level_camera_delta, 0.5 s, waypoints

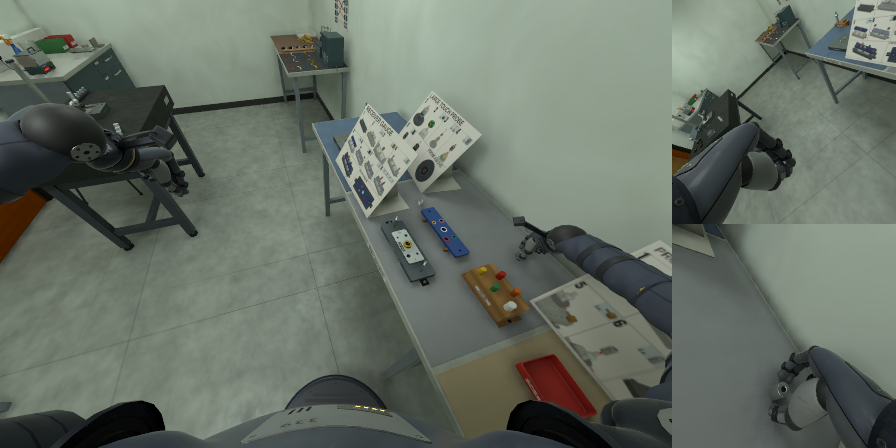R 640 649 420, 0 100 0, 68 0 73, 39, tips 15 20 125, 23 74 126, 6 73 126, -10 40 66, -21 39 60. L -361 346 391, 1 100 0, 17 0 -98, 0, tips 15 -45 123, 24 -50 125, 6 -51 125, -10 -43 56, -22 -42 51. Base. Head 0 50. Camera 677, 0 77 64, 100 0 0

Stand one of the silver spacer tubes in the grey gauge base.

R500500500500500500485t500509500i500492500m500492500r500500500l500500500 L500500500t502486494i498508497m500506497r500500500l500500500
